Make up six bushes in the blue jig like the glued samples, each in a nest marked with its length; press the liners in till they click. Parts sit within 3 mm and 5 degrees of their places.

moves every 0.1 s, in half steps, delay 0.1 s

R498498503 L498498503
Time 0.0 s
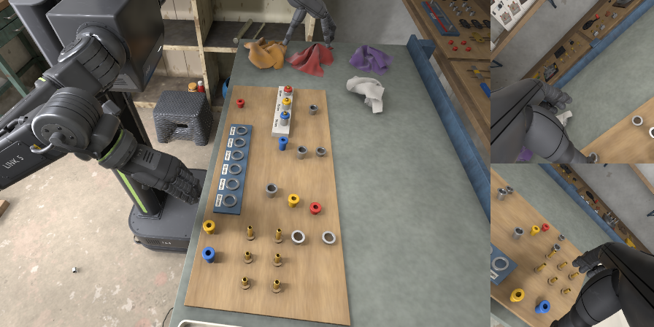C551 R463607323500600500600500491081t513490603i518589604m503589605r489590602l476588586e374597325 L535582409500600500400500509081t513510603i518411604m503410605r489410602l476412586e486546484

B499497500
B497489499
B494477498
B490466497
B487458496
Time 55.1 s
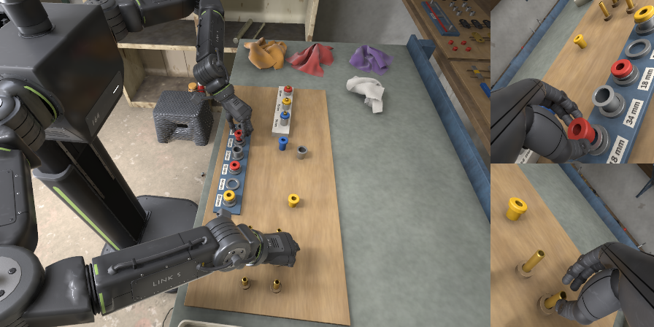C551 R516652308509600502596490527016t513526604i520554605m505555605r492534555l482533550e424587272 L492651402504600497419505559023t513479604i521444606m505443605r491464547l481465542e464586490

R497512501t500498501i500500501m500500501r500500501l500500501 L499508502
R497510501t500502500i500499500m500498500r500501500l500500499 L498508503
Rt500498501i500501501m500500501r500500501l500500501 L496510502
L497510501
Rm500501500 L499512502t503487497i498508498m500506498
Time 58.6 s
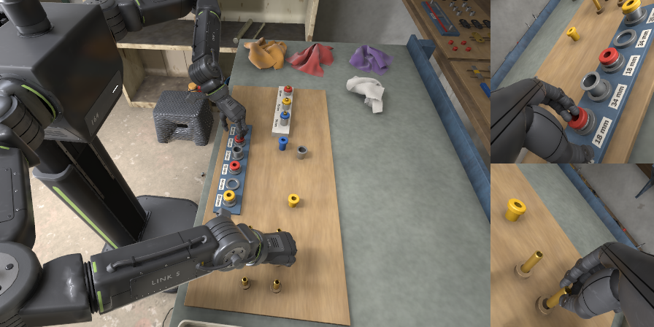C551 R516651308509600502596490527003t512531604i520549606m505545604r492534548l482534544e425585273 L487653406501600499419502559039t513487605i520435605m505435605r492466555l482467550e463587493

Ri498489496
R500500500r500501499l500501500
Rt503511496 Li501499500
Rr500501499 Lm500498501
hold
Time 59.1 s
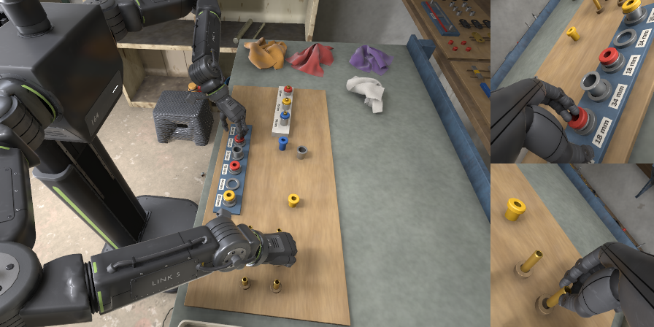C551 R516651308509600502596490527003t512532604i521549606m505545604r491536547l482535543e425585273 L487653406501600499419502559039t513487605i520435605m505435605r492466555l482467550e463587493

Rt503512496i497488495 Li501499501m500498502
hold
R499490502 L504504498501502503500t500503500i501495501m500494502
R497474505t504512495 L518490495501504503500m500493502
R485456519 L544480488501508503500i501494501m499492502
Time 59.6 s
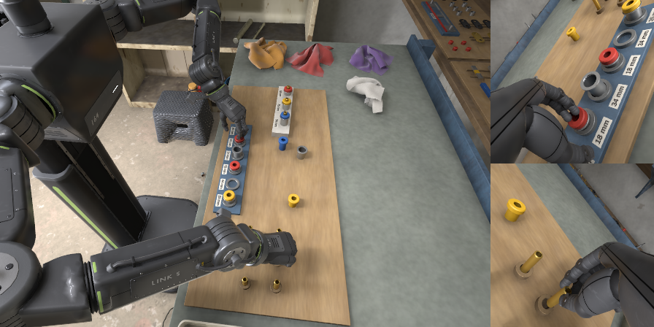C551 R516651308509600502596490527003t512532604i520548606m505545604r491536547l482535543e425585273 L488653406501600499419501559041t513488605i520434605m505435605r492466555l482467550e463587493

R468440541 L576476479502512501500i500496500m500493501
R448442564 L599476470500516500500i499500500m500501499
R433458583 L610480468498516499500e533472450
R427476596502500501500 L616482466497516498500i500502500m500503499e535474439
R425486602 L619486466498516496500
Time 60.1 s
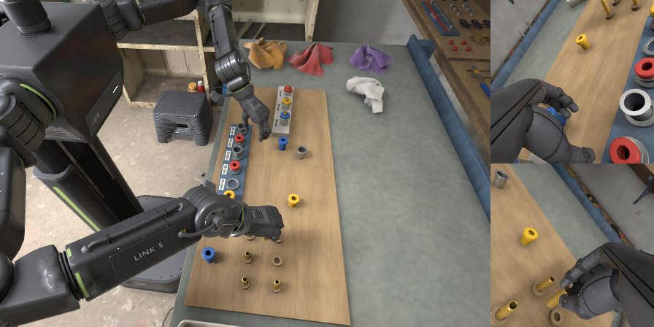C551 R507640319510599502596490527002t512532604i520548606m505545604r491536547l481535543e420582270 L506649400499600499426500567048t513490605i520430606m505430606r492466555l482467550e467582486

R425492602 L621488465498518496500
R424492601t504512496i498487495m501500500 L622488464498518496500
R426498597 L613496467496516495500
R433504587 L598506471496516495500
R447512568 L571518480498514496500
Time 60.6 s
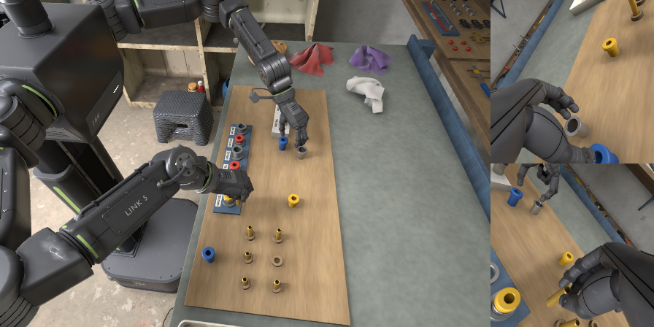C551 R491639341510600502596490527002t512532604i522547606m505546604r491536547l481535543e422583271 L532648392500600498435502576047t513490605i520431606m505431606r492466555l482467550e475581470

R467516543 L543526490498510496500
R482516524 L517524497
L504514501499502497500
hold
Rt505512496
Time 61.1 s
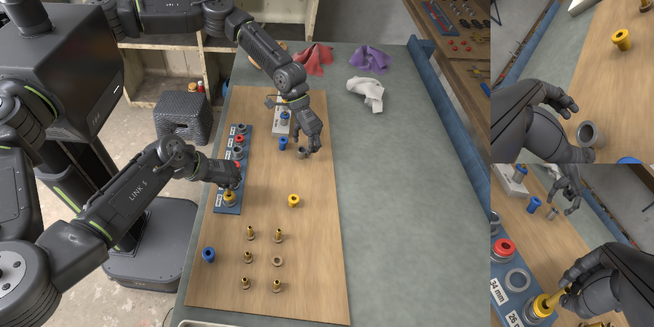C551 R486642348509600503596490527002t512532604i522547606m506546604r491536547l481535543e427586274 L540652390502600497440503580047t513490605i520431606m505431606r492466555l482467550e477589463

hold
hold
R499502502 L497502501m500501500
R501504503 L497506501t500495499i499503499m500503499r500500499l500500499
R501506503 L497510501t500498500i500502500m500502500r500501500l500501500
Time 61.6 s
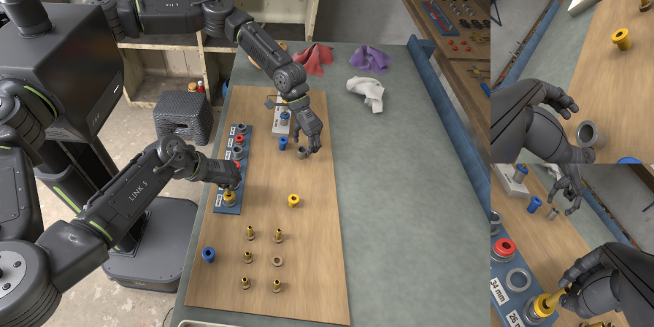C551 R486642348509600503596491527002t512532604i522547606m506546604r491536547l481535543e427586274 L540652390502600497440503580047t513490605i520431606m505431606r492466555l482467550e477589463

R499508502t506512496m500500501 L497512501t500498500m500502500
R497508501 L497512501t500493500i500504500m500505500r500500499l500500499
R497506501 L496512502t500498500i500501500m500501500r500499500l501500500
R498506499501500498500 L496510502t500501500i500501500r500500501
R498508499504500498500 L497510501m500499500r500500501
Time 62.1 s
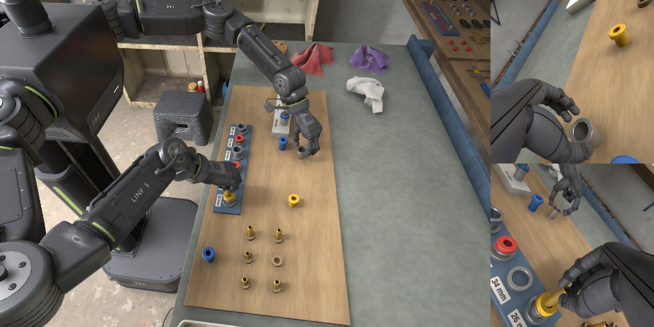C551 R486644348509600503596491527003t513532604i522548606m506546605r491536547l481535543e427587274 L540655390502600497440503580036t513484605i520435606m505435605r492466555l482467550e477590462

R497510498505500496500 L497512501t500502500
R496508499505500496500 L497512501
R496508499507500497500 L497512501e500502493
R496508499507500497500 L497512501
R497510498505500496500 L497508501
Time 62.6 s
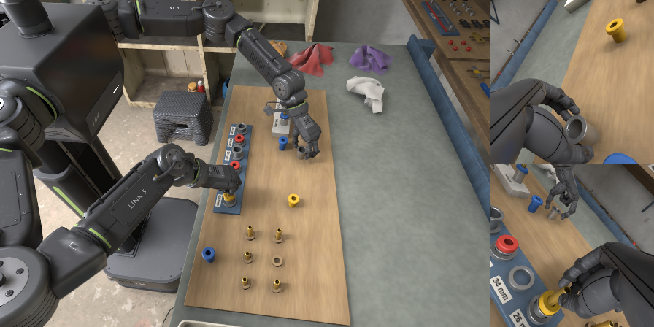C551 R486646348511599507596487527003t513532604i522548606m506546605r491536547l481535543e425588273 L540658390502600497440503580040t513487605i520435606m505434605r492466556l483468550e477592461

R497510501t506512496m500499499
R497512501
R499512502
R499512502
R498512503
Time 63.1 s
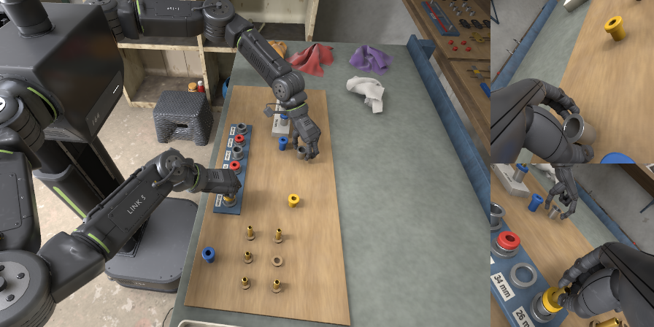C551 R486649348513599508595485526003t513531604i522548606m506546605r491536547l481535543e424590272 L540659390502600497440503580040t513487605i520435606m505434605r492466556l483468550e477592461

R496512502
R497512501e505502503
R499510502e506496502
Rt503508497i496491496m500501500e507500504
Rt503509497
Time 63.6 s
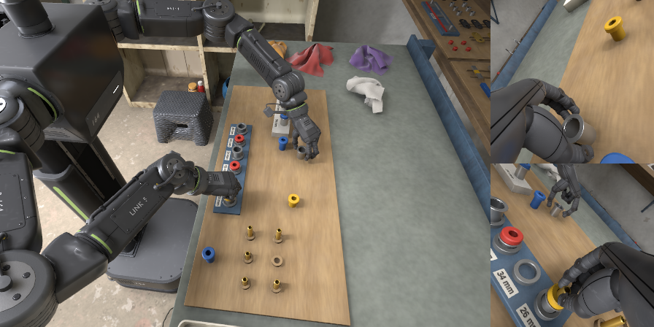C551 R486651348513599508595485526003t513531604i522548606m506546605r491536547l481535543e424591273 L540659390502600497440503580040t513487605i520435606m505434605r492466556l483468550e477592461

Rt504510497i496489496m500499500
Rt504511496 L499500502
Rt504512496i497488495
Rt502506499i499494498 L498500503500498500500t500495500i500506500m500505500
R498500499500496500500t500501500i501500500m500501500 L499498504500496500500
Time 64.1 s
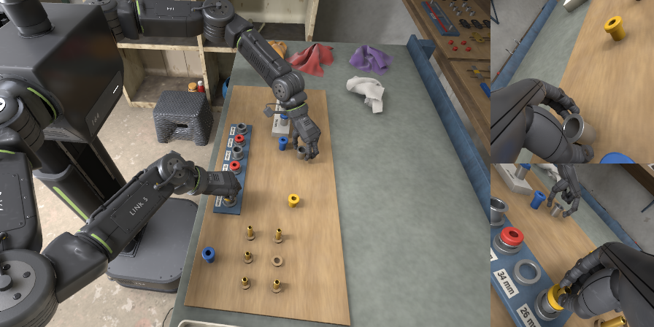C551 R486651348513599508595485526003t513531604i520549606m505546605r491536547l481535543e424591273 L540659390502600497440503580039t513487605i520435606m505435605r492466556l483468550e477592461

R498498499t500499500i500501500 L499498504500494500500t500495500i500506500m500505500
R497498501500494500500t500498500i500501500m500502500 L499498502500494500500t500495500i500506500m500505500
R499496502500494500500t500497500i499501500m500503500 L497498501500494500500t500496500i500506500m500505500
R497490501t500497500i500502500m500504500 L497498501500494500500t500496500i500506500m500505500
R497484493499498502500t500491500i499509499m500510500r500499503l500498502 L496498502500494500500t500495500i500507500m500505500
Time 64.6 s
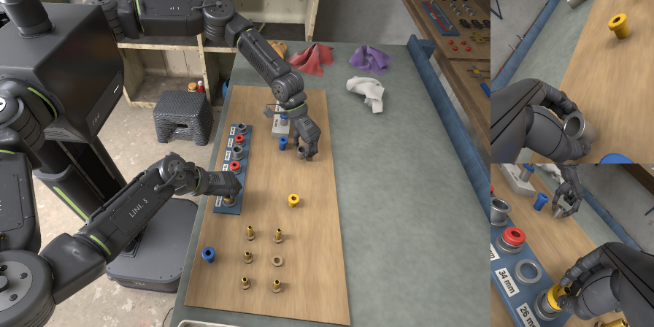C551 R486651348512599509594486530008t513529604i520551606m505549605r491536547l481535543e424591272 L540659390502600497437503577023t513480605i520444606m505443605r492466556l483468550e477591461

R492482480498498503500t500486500i500513499m500514500l500499502 L496498502500494500500t500500499i500501500m500505500
R488484463496498502500t500483500i500516499m500517500r500499506l501498505 L493490500500494500500i499501499m500505500
R483488446496498502500r500500504l501499502 L487476494t500496499i499505498m500501499
R481492435496498502500r500500502l500500501 L466466482500496500500t500490499i499508499m500501499r500500499l500499499
R480496429498498503500i500501500r500500502l500500501 L434464466501494498500t501484497i499509498m500503498r500500497l500500498
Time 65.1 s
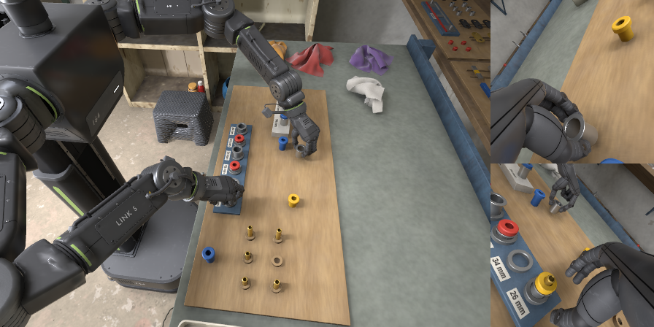C551 R484648340510599507594488532044t513511604i520568605m506568605r492535552l482533547e418588270 L539657390502600497433503575020t512480604i520447605m505447605r492466556l483468550e477589461

R479500426498496503500 L402472452500492500500t502483496i499509498m500505498
R479502426495496504500 L387482442500494500500i498510497m500506498l501500498
R479502426r500500501l500500501 L382490439500494500500r500500498l501500498
R481502427496498502500r500500501l500500501 L382494436500494500500r500500498e504498479
R481502430496498502500l500500501 L381494438499492502500r500500498l500500498e505504474
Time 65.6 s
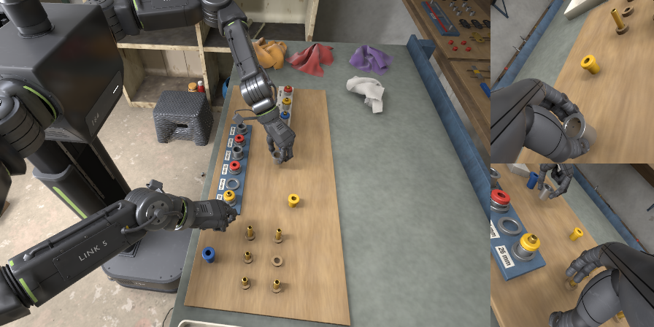C551 R480648324508600505593491534046t513510604i520569605m506569605r492534554l482533548e402586265 L518652378503600498430503571018t512478605i520447606m505447605r492466552l483467547e477582462

R482502437497498505500l501500501 L378494438499492502500e506506466
R485504447495498504500r500499501 L384496440499494502500r500500498l500500498e507514457
R487506458 L397496446500494500500e508512452
R490508472496498502500l500500501 L419502459e505516456
R494508487 L444506472500496500500t503485496r500499498l500499499e503512466
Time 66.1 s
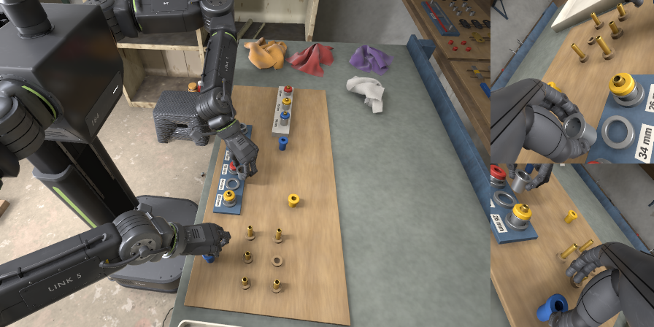C551 R476649311506600503593494536046t513510604i520569605m506569605r492534556l482533549e391586264 L493651365503600498426504567018t512478605i520447606m505447605r492466550l482467545e478583455

R496506495 L468510486
hold
R499500502 L493502500499500502500
hold
hold
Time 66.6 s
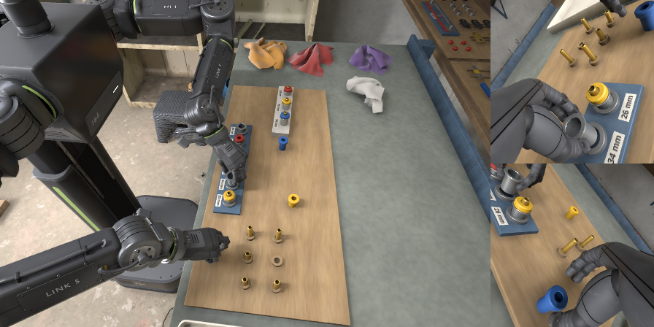C551 R476650310505600502593495537046t513510604i520569605m506569605r492534556l482533550e390586264 L488653362502600498425503566018t512478605i520447606m505448605r492466548l482466544e479585450

hold
R499500502t500505500i500495500m500495500 L501500503497500501500
R499504502 L503502507493500500500
R498508503t500505500i500495500m500495500 L503506507492500502500
R498510503t500501500i500499500m500499500 L501510506
R498512503t500506499i499497499m500497499r500500499l500500499 L499510504
